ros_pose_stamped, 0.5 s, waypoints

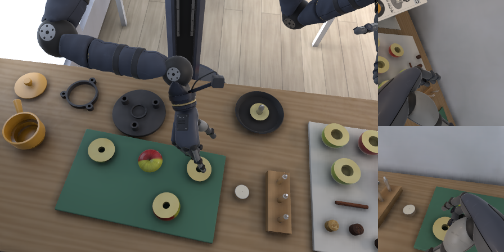R 594 24 90, 19 49 -85, 94 -35 1, 58, tips 15 -3 124, 15 96 126, 6 44 74, -10 41 66, -22 39 59. L 477 371 322, 58 -82 -1, -75 -53 39, 96, tips 15 12 123, 21 -106 124, 4 -106 125, -13 -107 122, -28 -104 102. Camera 868 -56 797, -44 5 -90, 5 100 3
right_pose: {position: {x: 0.5940, y: 0.0244, z: 0.0903}, orientation: {x: -0.788, y: -0.551, z: -0.229, w: 0.153}}
right_gripper: {position: 0.0577}
right_thumb: {thumb_x: 0.0151, thumb_y: -0.0027, thumb_z: 0.1244}
right_index: {index_x: 0.0148, index_y: 0.0963, index_z: 0.1258}
right_middle: {middle_x: 0.0060, middle_y: 0.0436, middle_z: 0.0740}
right_ring: {ring_x: -0.0096, ring_y: 0.0406, ring_z: 0.0662}
right_little: {little_x: -0.0218, little_y: 0.0392, little_z: 0.0592}
left_pose: {position: {x: 0.4766, y: 0.3706, z: 0.3218}, orientation: {x: 0.682, y: -0.197, z: 0.549, w: 0.441}}
left_gripper: {position: 0.0960}
left_thumb: {thumb_x: 0.0150, thumb_y: 0.0120, thumb_z: 0.1231}
left_index: {index_x: 0.0211, index_y: -0.1056, index_z: 0.1242}
left_middle: {middle_x: 0.0040, middle_y: -0.1062, middle_z: 0.1253}
left_ring: {ring_x: -0.0126, ring_y: -0.1069, ring_z: 0.1215}
left_little: {little_x: -0.0282, little_y: -0.1044, little_z: 0.1022}

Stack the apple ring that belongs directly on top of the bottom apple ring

right_pose: {position: {x: 0.6189, y: -0.0011, z: 0.0618}, orientation: {x: -0.775, y: -0.567, z: -0.225, w: 0.163}}
right_gripper: {position: 0.0576}
right_thumb: {thumb_x: 0.0150, thumb_y: -0.0025, thumb_z: 0.1245}
right_index: {index_x: 0.0149, index_y: 0.0964, index_z: 0.1258}
right_middle: {middle_x: 0.0060, middle_y: 0.0437, middle_z: 0.0734}
right_ring: {ring_x: -0.0096, ring_y: 0.0407, ring_z: 0.0663}
right_little: {little_x: -0.0216, little_y: 0.0391, little_z: 0.0592}
left_pose: {position: {x: 0.4765, y: 0.3713, z: 0.3216}, orientation: {x: 0.682, y: -0.196, z: 0.549, w: 0.442}}
